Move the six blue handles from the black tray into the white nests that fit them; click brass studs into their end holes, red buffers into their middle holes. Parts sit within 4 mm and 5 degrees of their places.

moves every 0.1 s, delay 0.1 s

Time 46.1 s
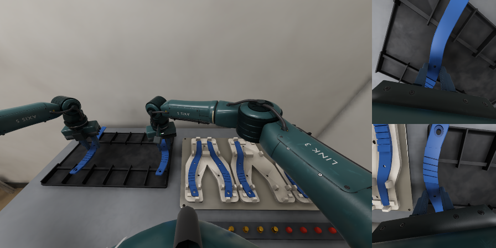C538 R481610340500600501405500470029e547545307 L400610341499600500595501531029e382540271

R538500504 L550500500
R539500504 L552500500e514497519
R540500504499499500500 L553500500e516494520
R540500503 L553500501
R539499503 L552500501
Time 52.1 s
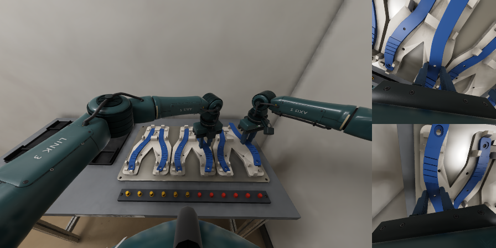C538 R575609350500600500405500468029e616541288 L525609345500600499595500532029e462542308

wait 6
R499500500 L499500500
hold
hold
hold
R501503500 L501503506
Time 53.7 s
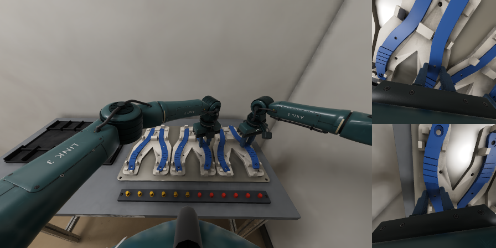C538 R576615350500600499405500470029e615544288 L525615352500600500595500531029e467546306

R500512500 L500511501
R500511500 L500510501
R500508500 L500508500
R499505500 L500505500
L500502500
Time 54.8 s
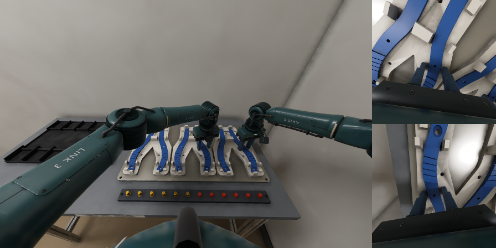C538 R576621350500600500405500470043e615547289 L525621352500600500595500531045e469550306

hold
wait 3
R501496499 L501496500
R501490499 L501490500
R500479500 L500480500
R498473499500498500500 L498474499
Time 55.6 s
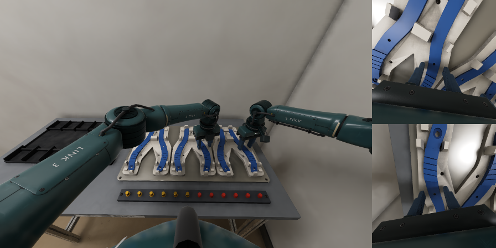C538 R576618350500600500405500470045e615546288 L526618352500600500595500531045e469549306

R495477495500492500500 L493477495
R491485490500485500500 L488485490500501500500
R486493484500475500500 L481493484500503500500
R481498479500467500500 L475498479499504500500
R478500475500463500500 L472501476499504500500
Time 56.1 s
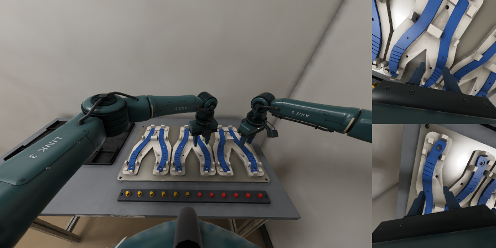C538 R571609344500600500417500444045e617542286 L519609346500600501596500528045e459542308

R477500474500461500500e502497499 L471501475500504500500
R477501474500461500500 L470500474500504500500
R476500474500461500500 L470500474499504500500
R475500474499461500500 L471501474499504501500
R474500475499461499500 L472501474499504501500
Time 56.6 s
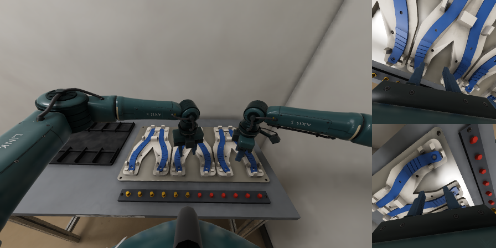C538 R559610330500600500476500403045e618542285 L504609332501600501598499521045e437539308

R472501474500461500500e492497508 L473501474499505500500e484498496
R470500474500460500500 L473500474499505500500e469497491
R469500474500460500500 L474500474500504500500e469499490
R468500474499461500500 L474500475500504500500e472497489
R466500474499461500500 L476501474499504500500
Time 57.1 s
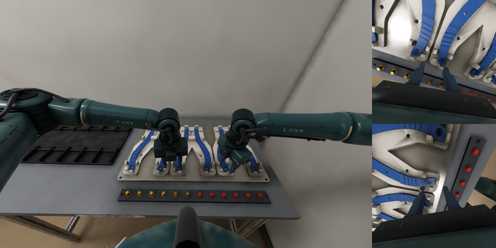C538 R543609316500600501548500413045e614540290 L490609318500600501599499512045e421537304

R465500474500460500500 L477500474499504500500
R464500474500460500500 L476499474500504501500
R465500474500461500500e471498518 L476500474500504501500
R468500476500464500500e470498517 L478501476499504500500
R471501478500468500500e471498514 L481501478499504500500
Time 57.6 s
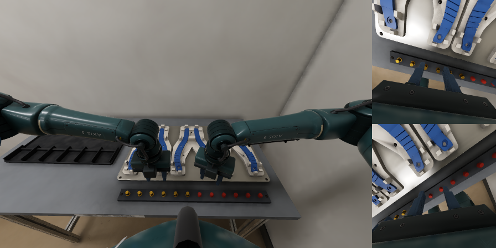C538 R524609302500600501595500468045e600541299 L477609304500600501600500505045e407536297

R479501485499476500500 L486501484
R487500491499485500500 L492500491500502500500
R494499496500493500500 L497499496500501500500
hold
hold
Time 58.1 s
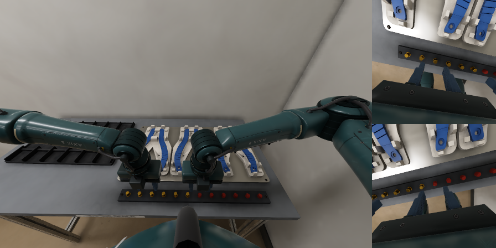C538 R516610296501600500600499500045e590541304 L472610297500600500600500501045e400536292

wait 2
L500503500500500500478
L501507499
L502514499
L503519498
L502521498
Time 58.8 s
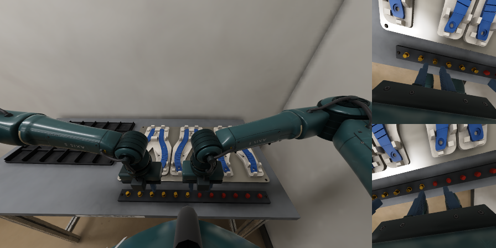C538 R516610296500600500600500500045e590541304 L473614297500600500600500501023e402539293

L501520500
L500516500
L500510500
hold
L500501500
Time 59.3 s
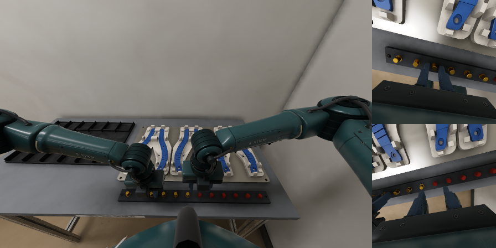C538 R516610296500600500600500500045e590541304 L473622297500600500600500501023e403543294

L500500500500500500477
hold
hold
hold
hold
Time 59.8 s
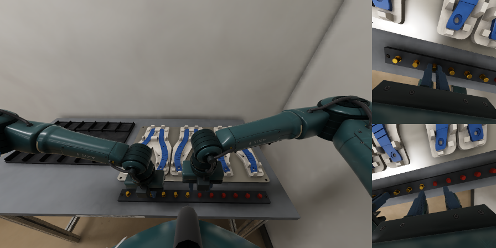C538 R516610296500600500600500500045e590541304 L473622297500600500600500501010e403543294

hold
L500495500
L500488500
R498500500 L499479501
R496500500 L496473503
R488500500 L488476509
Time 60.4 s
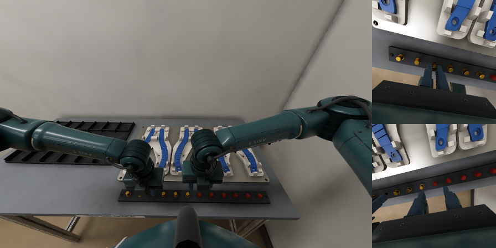C538 R516610296500600500600500500045e590541304 L473617297500600500600500501010e402541294

R480500500 L479484516
R470500500 L470492525
R463500501 L463498530
R460500501 L460500532
R460500501 L459500533
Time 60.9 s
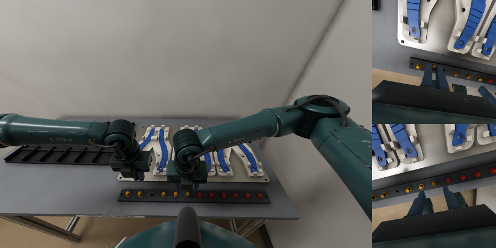C538 R504610296501600500600499500045e577542307 L460610307501600500600499501010e392537284

R463500501 L462500531500500501500
R467500501 L467500528
R476500500 L476500520500500500500
R485500500 L485500513
R493500500 L493500506
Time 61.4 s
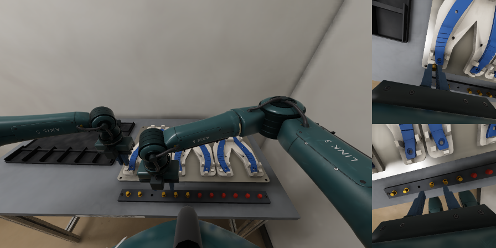C538 R485610296501600500600499500045e558543308 L441610322500600500600500501010e385538276

hold
hold
hold
hold
R500503500500500500478
R501507500
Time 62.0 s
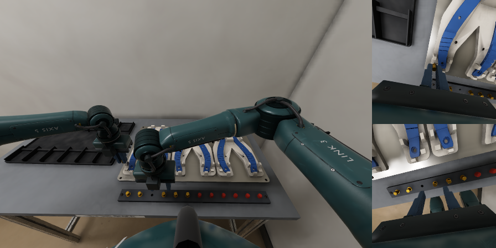C538 R483610296500600500600500500045e557544308 L439610323500600500600500501010e385538276

R502514500
R503519500
R502522500
R501521500
R500516499
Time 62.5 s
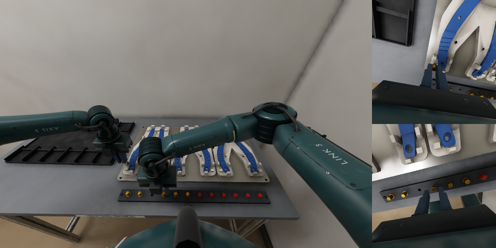C538 R484618296501600500600499500023e557548308 L439610323500600500600500501010e385538276

R500509500
R500504500
hold
hold
R500500500500500500477
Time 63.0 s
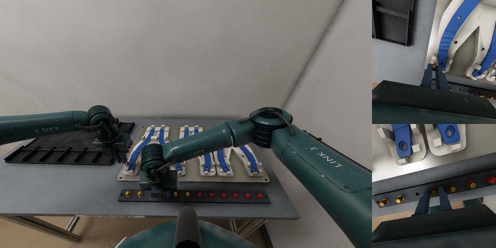C538 R484623296501600500600499500023e557550308 L439610323500600500600500501010e385538276

hold
hold
hold
hold
hold
R500494500
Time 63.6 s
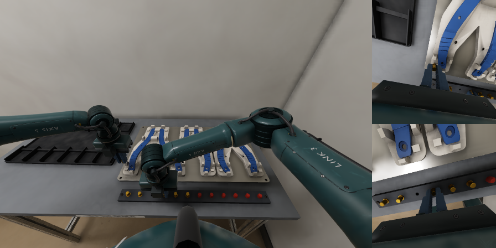C538 R484623296501600500600499500011e557550308 L439610323500600500600500501010e385538276

R500487500
R500478501
R502473504 L501500500
R506476512 L503500500
R511484521 L506500500
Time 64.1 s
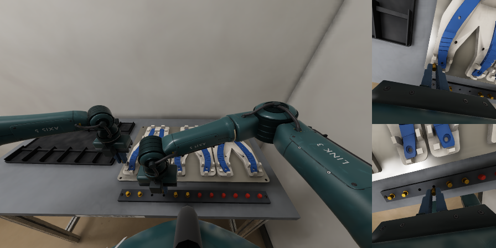C538 R485614297500600501600500500011e558546308 L440610323500600500600500501010e385538276

R515492532 L509500500e505496506
R518498539 L510500500
R519500540 L510499500
R517499535 L509499500
R512500526 L507500499
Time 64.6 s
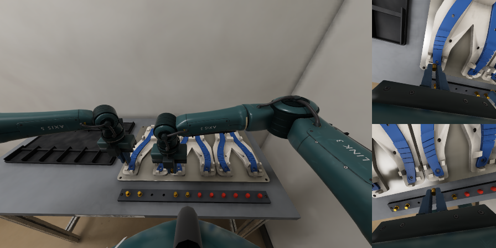C538 R493609314501600500600499500011e567543308 L444609323500600500600500501010e387536279

R508500517 L504500500
L502500500
R501500502
hold
hold
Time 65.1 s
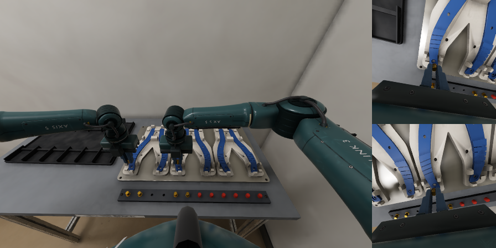C538 R496609322501600500600499500011e569543308 L446609323500600500600500501010e388536280

hold
R500503500 L500503500
R501506500 L500506499
R501511500 L500511499
R501514499 L500514499
R501514499 L499513499
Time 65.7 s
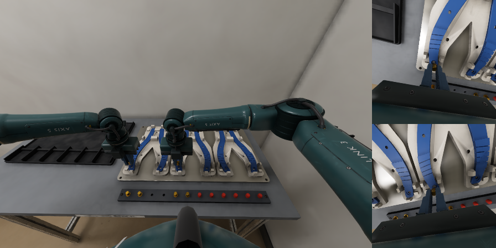C538 R497613322501600500600499500011e569544308 L446613323500600500600500501010e388537280

R500511500 L500510499
R500508500 L500508500
R500506500 L500506500
R500504500 L500504500
R500503500 L500503500
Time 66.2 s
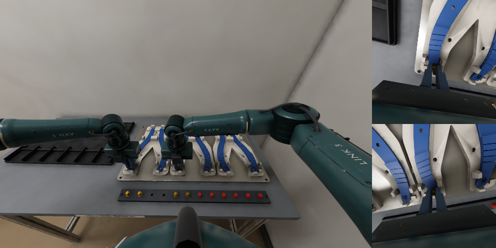C538 R497618321501600500600499500011e569547308 L446617323500600500600500501010e389540281

hold
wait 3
R500502500 L500502500
R500504500 L500504500
R500507500 L500507500
R500510500 L500509500
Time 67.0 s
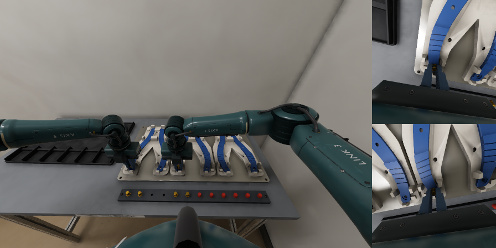C538 R496618322500600501600500500011e569548309 L446618323500600501600500501010e389540282

R500511500 L500511500
R500512500 L500511500
hold
R500512500499500500500
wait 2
R500506500 L501506499
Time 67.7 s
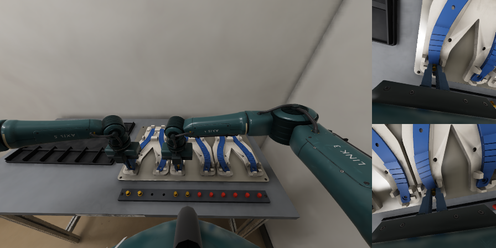C538 R496619322500600501600500500011e569548309 L446618324500600501600500501010e389540282

R500501500 L501501499
R500499500 L501500499
R500499500499500500513 L501500499499500500513
hold
R500500500
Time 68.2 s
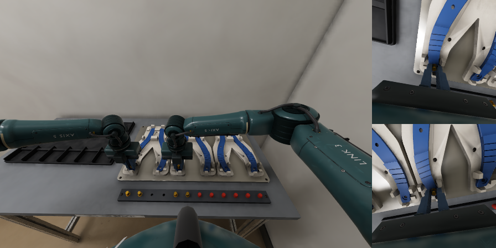C538 R497618322500600500600500500021e569548308 L446618323500600500600500501017e389540281

hold
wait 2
R500497500 L500496500
R500492500 L500491500
R500485499 L500485499
R500481496 L500481496
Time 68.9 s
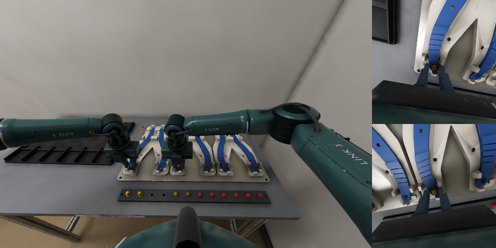C538 R497617322500600500600500500024e569547308 L446616322500600500600500501023e389539281

R499483488 L501483488e495490493
R498489478e501490501 L503489479
R497494467 L505495468
R496498461 L506498461
R497501460 L505500460
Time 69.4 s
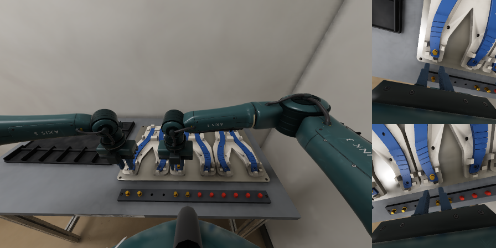C538 R496609312500600500600500500024e570541308 L448608314500600500600500501023e386536277

R497501464500500500500 L505501464
R498500473 L504501474500501500500
R499500484 L502500484
R499500493 L501500493
hold
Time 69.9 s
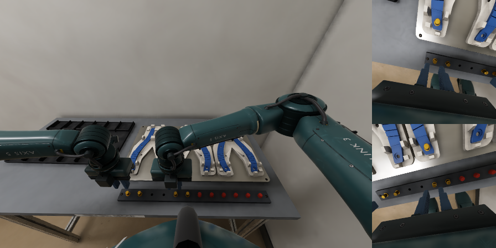C538 R495609296500600500600500500024e568541308 L450608297500600501600500500023e382537272

hold
hold
hold
R501504500 L500504500
R501508500 L501508500
R501514500 L502514499
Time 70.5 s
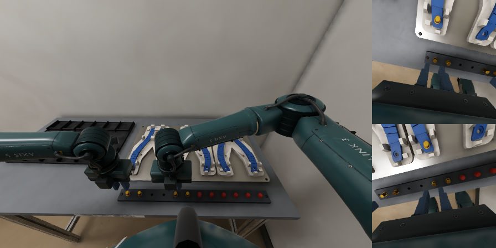C538 R495610296500600500600500500024e568542308 L451609297500600500600500500023e382537272

R501519501 L502519500e505504507
R500522501 L501522500
R500522500 L501521500
R500517499 L501516499
R500509500 L500510500
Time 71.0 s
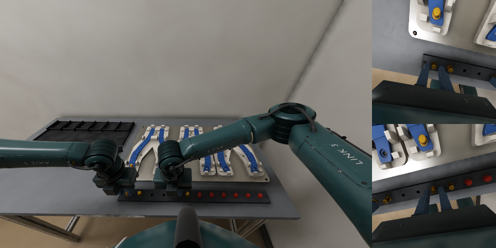C538 R495620296500600500600500500024e568547308 L451620297500600500600500500023e384541275

R500504500
L500501500
hold
R500500500500500500477 L500500500500500500477
hold
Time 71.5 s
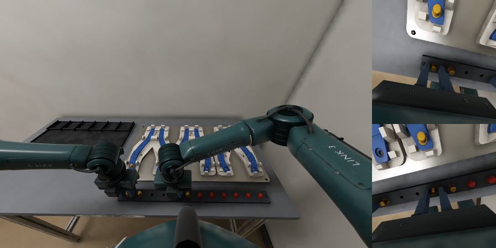C538 R495622296500600500600500500023e567549308 L451622297500600500600500500023e385542276

hold
hold
hold
hold
R500494500 L500494500
R501487500 L500487500
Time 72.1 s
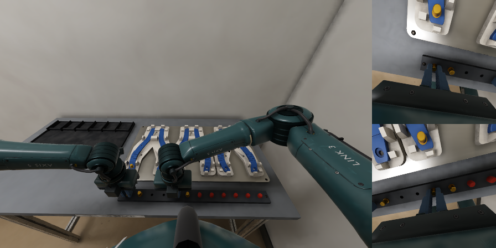C538 R495622296500600500600500500011e567549308 L451621297500600500600500500010e385542275

R502478501 L501478501
R504473502 L502473502
R514476506 L507476507
R525484512 L512484512
R537492518 L519492518
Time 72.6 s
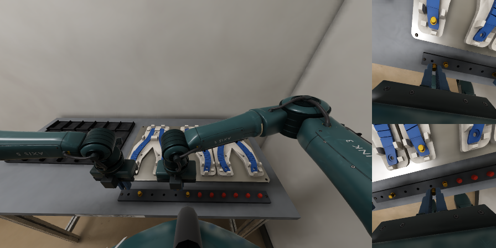C538 R500610298500600500600500500011e572543308 L454610299500600500600500500010e384538275

R546497522 L523497522
R550500523 L525500523e526495527
R550500523 L525501524
R550500524 L524500525
R550500524 L524500524
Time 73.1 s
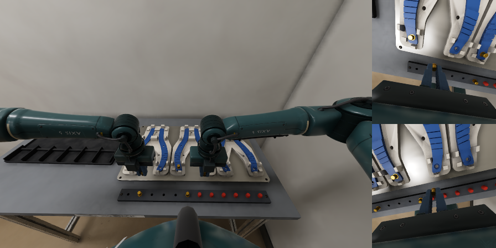C538 R524609310500600500600500500011e596540301 L466608311500600500600500500010e396535288

R547500522 L523500522
R542500520e527496480 L521500520
R530500514 L515500515
R518500509 L509500509
R509500504 L504500504
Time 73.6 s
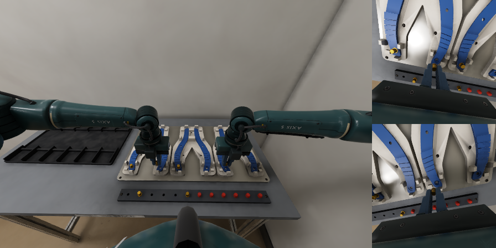C538 R545609320500600500600500500011e612539290 L476608321500600500600500500010e407536297

hold
hold
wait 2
R500503500 L501503500
R500507501 L502506500
R500512501 L502512500
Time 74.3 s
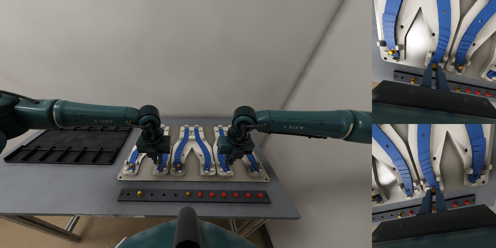C538 R547609321500600500600500500011e614539289 L477609322500600500600500500010e409536298

R500514501 L501515501
R500513500 L501514501
R500511500 L501510500
R500508500 L500508500
R500506500 L500506500
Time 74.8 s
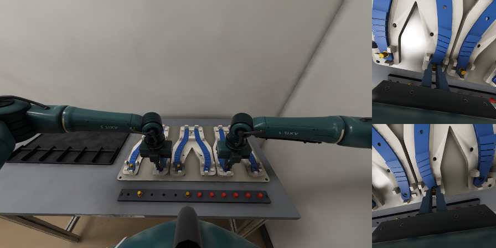C538 R547616321500600500600500500011e613543290 L477615322500600500600500500010e410539299

R500504500 L500504500
R500503500 L500503500
hold
hold
R500502500 L500503500
R500504500 L500504500
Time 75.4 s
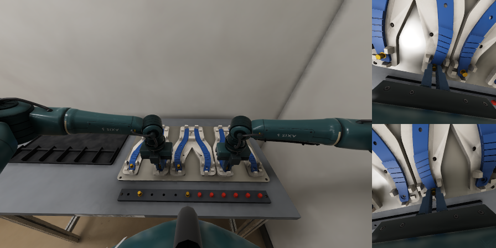C538 R547618321500600500600500500011e613544290 L477617323500600500600500500010e410540299

R500507500 L500507500
R500510500 L500510500
R500512500 L500511500
R500512500 L500511500
L500512500
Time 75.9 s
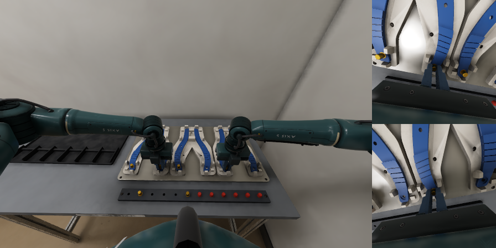C538 R547618322500600501600500500011e613544291 L477618323500600501600500500010e411541300

hold
hold
R500506500 L500506500
R500501500499500500513 L500501500499500500513
R500500500 L500500500
hold
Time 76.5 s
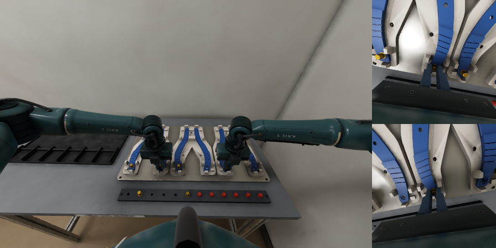C538 R547618321500600501600500500016e613544290 L477617322500600500600500500017e410540299

R500499499 L500499499
hold
hold
hold
R500496500 L500496500
R500491500 L500492500
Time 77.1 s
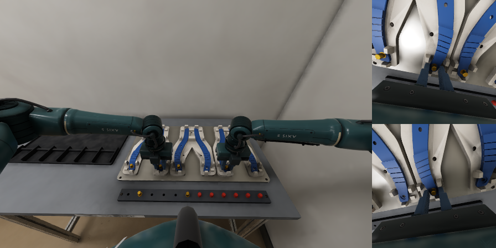C538 R547617321500600500600500500024e613544290 L477617322500600500600500500023e410540299

R498485500 L499485500
R496481498 L498481498e498488498
R489483493 L496483493e495487496
R480489488 L492489487
R470495482e482497514 L488495482
